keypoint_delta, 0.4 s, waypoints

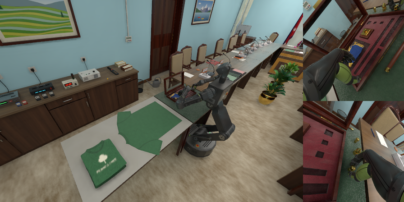R 743 1121 1763, 0 100 0, -37 0 93, 16, tips 15 30 125, 24 62 126, 6 61 126, -10 40 66, -21 39 60. L 474 1043 1451, 0 100 0, 29 0 -96, 56, tips 15 -11 124, 21 -83 125, 4 -82 125, -12 -83 122, -28 -85 109. Base. Camera 1147, 2 62 79, 100 -4 0

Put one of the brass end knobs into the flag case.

R500500500494500515506500485t500508498i500495500m500495499r500500499l500500499 L500500500499500504501500495t500500500i500500500m500500500r500500500l500500500
